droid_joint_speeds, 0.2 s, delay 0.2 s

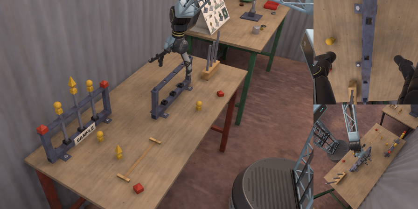R joints -26 66 -53 103 73 50 -45, 727 -121 215, 6 1 -100, 95 -32 5, 138, tips 0 -82 176, 30 124 157, 0 79 178, -30 119 162. Torso joints 689. Base. Camera 519 1135 964, 18 -77 -61, -97 -23 0

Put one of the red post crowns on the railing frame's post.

[-0.28, -0.12, 0.05, 0.11, 0.11, -0.01, 0.35, 0.27, 0.000, 0.017, 0.001, 0.000, 0.000, 0.000, 0.000, -0.037, 0.000, 0.000, 0.000, 0.000, -0.001, 0.000, 0.000, 0.00]
